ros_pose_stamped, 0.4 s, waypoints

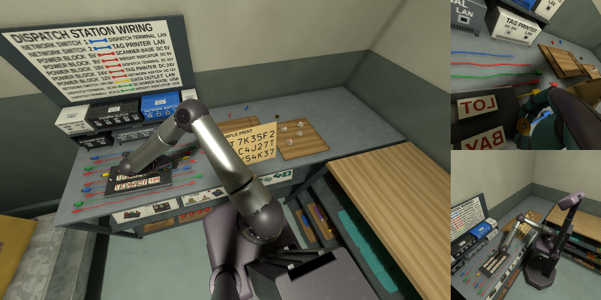R 473 314 43, 0 1 -100, 60 -80 -1, 21, tips 14 28 124, 24 64 125, 6 64 125, -10 43 56, -22 42 51. Base. Camera 9 133 772, 54 -18 -82, -32 -95 0
pose: {position: {x: 0.4726, y: 0.3143, z: 0.0434}, orientation: {x: -0.949, y: -0.315, z: -0.003, w: 0.004}}
gripper: {position: 0.0212}
thumb: {thumb_x: 0.0141, thumb_y: 0.0277, thumb_z: 0.1243}
index: {index_x: 0.0243, index_y: 0.0639, index_z: 0.1249}
middle: {middle_x: 0.0061, middle_y: 0.0639, middle_z: 0.1248}
ring: {ring_x: -0.0100, ring_y: 0.0427, ring_z: 0.0560}
little: {little_x: -0.0219, little_y: 0.0420, little_z: 0.0506}
base: {forward: 0.0000, left: 0.0000, turn_left: 0.000}

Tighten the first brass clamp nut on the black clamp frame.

pose: {position: {x: 0.4716, y: 0.3145, z: 0.0434}, orientation: {x: -0.969, y: 0.247, z: -0.004, w: 0.000}}
gripper: {position: 0.0063}
thumb: {thumb_x: 0.0196, thumb_y: 0.0507, thumb_z: 0.1167}
index: {index_x: 0.0222, index_y: 0.0556, index_z: 0.1219}
middle: {middle_x: 0.0058, middle_y: 0.0552, middle_z: 0.1216}
ring: {ring_x: -0.0101, ring_y: 0.0429, ring_z: 0.0560}
little: {little_x: -0.0216, little_y: 0.0420, little_z: 0.0505}
base: {forward: 0.0000, left: -0.0001, turn_left: 0.000}
